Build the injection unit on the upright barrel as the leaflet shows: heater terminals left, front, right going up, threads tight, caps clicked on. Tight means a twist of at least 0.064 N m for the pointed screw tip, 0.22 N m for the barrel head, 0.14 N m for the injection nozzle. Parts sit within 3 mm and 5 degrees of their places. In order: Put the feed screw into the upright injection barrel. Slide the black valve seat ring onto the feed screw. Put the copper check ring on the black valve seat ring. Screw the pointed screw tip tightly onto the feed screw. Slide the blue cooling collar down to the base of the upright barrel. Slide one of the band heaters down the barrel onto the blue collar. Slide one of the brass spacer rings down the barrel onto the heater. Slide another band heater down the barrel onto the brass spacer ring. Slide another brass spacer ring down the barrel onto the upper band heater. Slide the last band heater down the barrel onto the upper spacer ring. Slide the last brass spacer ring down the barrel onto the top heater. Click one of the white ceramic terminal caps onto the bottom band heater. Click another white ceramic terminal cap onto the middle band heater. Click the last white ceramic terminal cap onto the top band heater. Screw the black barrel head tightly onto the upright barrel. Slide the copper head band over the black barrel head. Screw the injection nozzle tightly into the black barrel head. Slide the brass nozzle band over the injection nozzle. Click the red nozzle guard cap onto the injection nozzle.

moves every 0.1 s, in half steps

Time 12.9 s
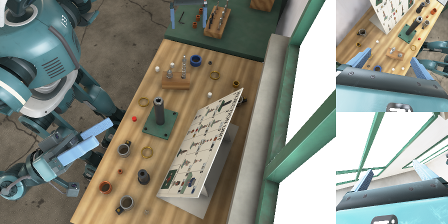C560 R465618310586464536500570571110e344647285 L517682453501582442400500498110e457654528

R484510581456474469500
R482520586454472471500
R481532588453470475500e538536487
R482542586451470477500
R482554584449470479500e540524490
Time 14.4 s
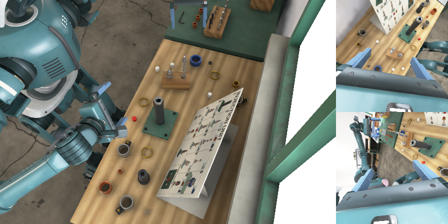C560 R458665356526543586530581450110e378662280 L517682453501582442400500498110e457654528

R518566490449492491500
R521558483451494491500
R523550479452494493500
R526542475456496494500
R526534473459498492500
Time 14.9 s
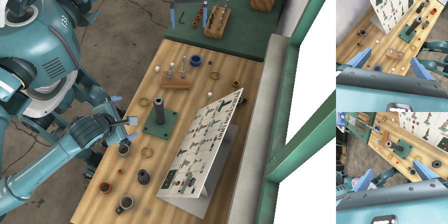C560 R465680351526577559539548421110e388660281 L517682454501582442400500498110e457654528

R526528473461500490500
R526522473465502491500
R524516473469502493500
R522510473471502494500
R521508477473502492500
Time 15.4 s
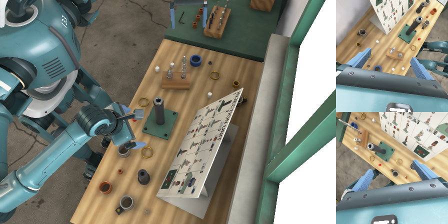C560 R471685344532589533541519411110e395657283 L517682453501582442400500498110e457654528

R519504480477502493500
R517502482480502495500
R514500484484502496500
R512498488486502496500
R507500491490502497500
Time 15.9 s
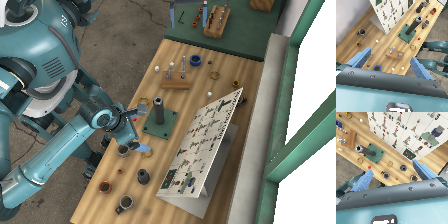C560 R475685340536591519540504408110e399655284 L517682453501582442400500498110e457654528

R505500495494500497500
hold
hold
R500500500500500500460 L500502498500500500460
R500500500500500500460 L499508494500506500460
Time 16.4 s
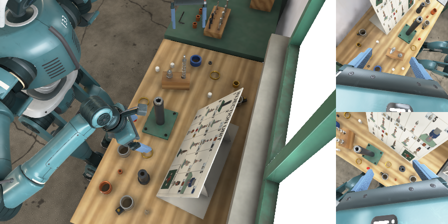C560 R476685339537591517540501408104e399655284 L517682453501582442400500499100e457654528

R500500500500500500460 L496518487500512500460
R500500500500500500460 L495538475500516500460
R500500500500500500460 L495556463500520500460
R500500500500500500460 L493558463500518500460
R500500500500500500465 L492544473500514500460
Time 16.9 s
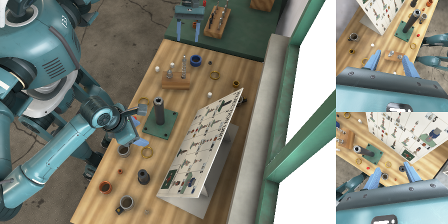C560 R476685339537591517540501408059e399655284 L515694446492582443401500514055e462657525

L494526485500510500468
L499516492500506500500
L501508496
hold
hold
hold
